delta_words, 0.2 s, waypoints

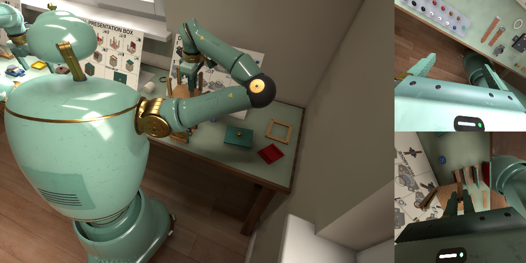R -9 533 689, 1 100 -1, -41 0 -91, 14. L -660 540 808, 0 100 0, 99 0 -16, 110. Base. Camera 749, 1 76 65, 100 -2 0

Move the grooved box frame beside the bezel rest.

R left 55 down 2 away 25 tipleft 1 close 14 L left 1 down 1 tipaway 0 B500500500
